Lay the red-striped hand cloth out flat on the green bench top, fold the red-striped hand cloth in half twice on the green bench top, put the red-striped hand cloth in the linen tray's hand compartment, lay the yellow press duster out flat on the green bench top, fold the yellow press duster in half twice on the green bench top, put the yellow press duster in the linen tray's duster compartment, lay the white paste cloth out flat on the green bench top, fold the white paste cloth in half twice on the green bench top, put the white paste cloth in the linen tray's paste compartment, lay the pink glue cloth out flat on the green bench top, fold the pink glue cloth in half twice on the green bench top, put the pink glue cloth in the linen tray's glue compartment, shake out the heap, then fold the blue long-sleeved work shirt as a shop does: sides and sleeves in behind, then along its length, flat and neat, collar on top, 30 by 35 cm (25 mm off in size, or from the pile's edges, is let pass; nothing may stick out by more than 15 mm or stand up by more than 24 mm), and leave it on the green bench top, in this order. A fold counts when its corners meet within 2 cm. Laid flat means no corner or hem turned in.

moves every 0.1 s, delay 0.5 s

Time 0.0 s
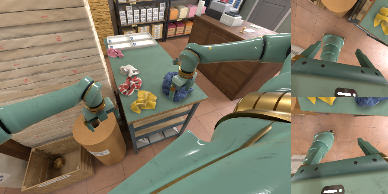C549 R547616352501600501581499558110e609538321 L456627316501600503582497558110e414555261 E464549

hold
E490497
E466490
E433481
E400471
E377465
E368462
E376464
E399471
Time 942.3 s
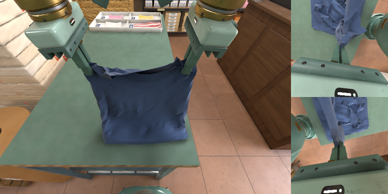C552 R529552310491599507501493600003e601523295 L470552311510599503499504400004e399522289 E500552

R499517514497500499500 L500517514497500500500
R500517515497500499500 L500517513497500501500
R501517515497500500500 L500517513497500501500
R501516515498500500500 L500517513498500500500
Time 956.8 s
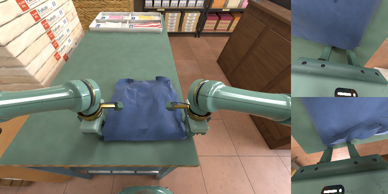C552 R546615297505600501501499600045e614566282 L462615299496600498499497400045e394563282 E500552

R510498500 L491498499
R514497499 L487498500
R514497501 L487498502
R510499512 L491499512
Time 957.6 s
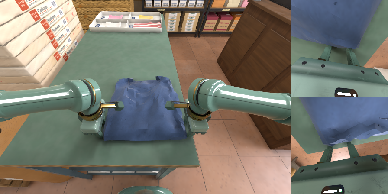C552 R547614297505600501501499600045e615566282 L461615299496600498499498400045e393563282 E500552

R500499529 L500499531
R499499529e489505507 L500499531e511504507
R500500527 L500499529
R500500517 L500499518
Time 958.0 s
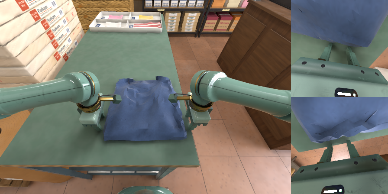C552 R549614307505600500501500600045e614565283 L459615309496600497499497400045e394562283 E500552

hold
L500499500
hold
hold
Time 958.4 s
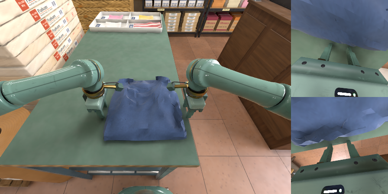C552 R549613318505600500501500600045e610566285 L459615321496600497499497400045e397563286 E500552

R497502500 L503501500
R493503500 L506502499
R492502500 L507502499
R493500500 L507500499
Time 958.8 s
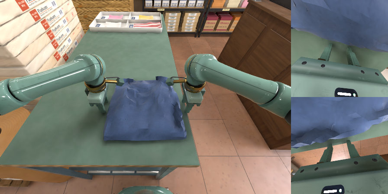C552 R549614323505600501501499600045e608566287 L459615325496600497499497400045e399563287 E500552

R493500500 L507499500
R493500500 L507500499
R493500500 L507500499
R493500499 L507499499
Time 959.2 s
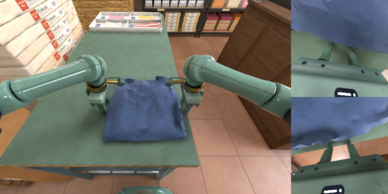C552 R547615323505600501501499600045e607567287 L460615325496600497499497400045e401564288 E500552

R494499499 L507499500
R494499500 L507500499
R494499500 L507500499
R493500499 L506499499
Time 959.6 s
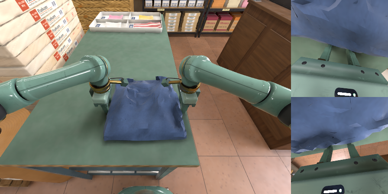C552 R545615323505600501501499600045e605567289 L463615325496600497499497400045e402564289 E500552

hold
hold
R500499500
R501499500
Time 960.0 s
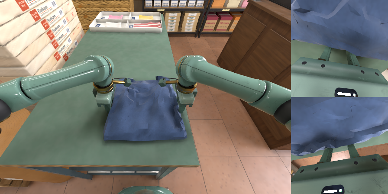C552 R542615323505600501501499600045e603567290 L466615325496600497499497400045e404564290 E500552

R504499500 L496499500
R508499500 L492499500
R510498499 L490499500
R510498499 L489499500
R510499500 L489498499
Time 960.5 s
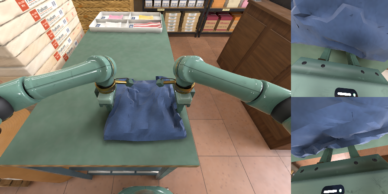C552 R540615323505600501501499600045e602567291 L467615325496600497499497400045e406564291 E500552

R510499500 L489498499
R511498499 L489499500
R510498497 L490499498
R506499488 L494499487
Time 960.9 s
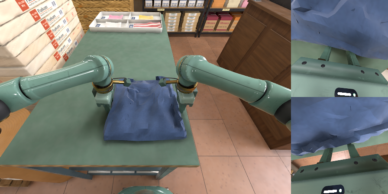C552 R543614323505600501501499600045e605567289 L464615325496600498499497400045e403563289 E500552

R502500477 L498499476
R500500470 L499499471
R500500469e510502491 L500499471
R500500471 L500500471
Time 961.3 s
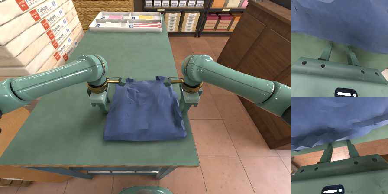C552 R547614323505600501501499600045e607566287 L460615325496600498499497400045e400563287 E500552

R499499471 L500500471e492502492
R499500470 L500500471
R500501472 L500500473
R500501482 L500500482
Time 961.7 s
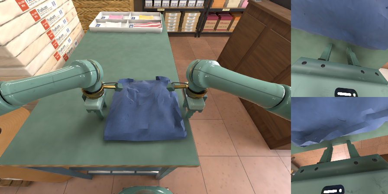C552 R549614315505600501501499600045e612566284 L458614317496600498499498400045e396562284 E500552

hold
hold
hold
hold
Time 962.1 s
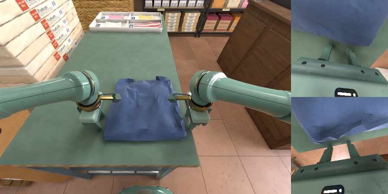C552 R549614303505600501501499600045e615566281 L458615305496600498499498400045e392562281 E500552

hold
R499500500500500500494 L502500500500500500494
R497501501500500500488 L504500500500500500488
R496501501 L505501500
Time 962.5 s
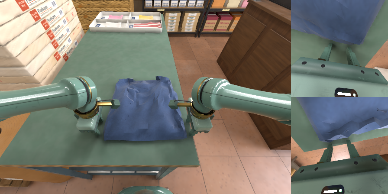C552 R549614298505600501501499600045e616566280 L458615301496600498499498400045e391562280 E500552

R496501500 L505501500
R495500499 L505500500
R494499499 L505499500
R494499500 L506500499
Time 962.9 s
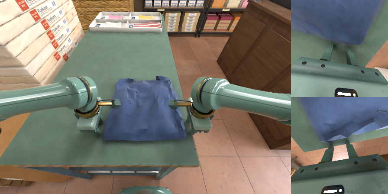C552 R548614298505600501501499600033e616566280 L459615301496600497499497400033e391562280 E500552

R494499500 L506500499
R494499499 L506500500
R494500499 L506500500
R494500500 L506500499
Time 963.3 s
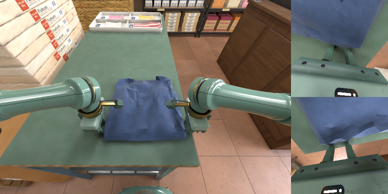C552 R546615298505600501501499600033e614566282 L461615301496600497499497400033e393563282 E500552

R494500500 L506500499
R494500499 L506500499
R494499499 L506500500
R494499500 L506499500
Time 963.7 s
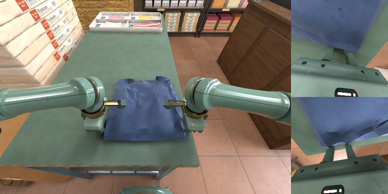C552 R544615298505600501501499600033e612566284 L464615301496600497499497400033e396563284 E500552

R494499500 L505499499
hold
hold
hold
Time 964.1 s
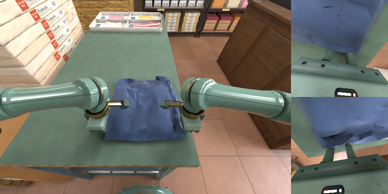C552 R541615298505600501501499600033e610567285 L466616301496600497499497400033e397563285 E500552

hold
R504499499 L496500500
R509499499 L492499500
R511499499 L490498500
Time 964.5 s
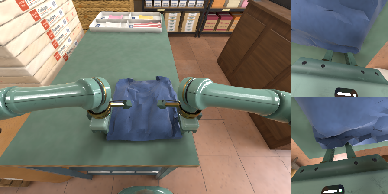C552 R539615298505600501501499600033e608567287 L468615301496600498499497400033e399563287 E500552

R510498500e509502492 L489498500
R510498500 L488499500
R511499500 L489499499
R512498501 L489498499
R511498500 L490498499
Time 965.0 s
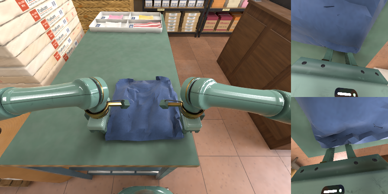C552 R542615298505600501501499600033e610566286 L465615301496600497499497400033e398563286 E500552

L493499500
R502500499
hold
hold
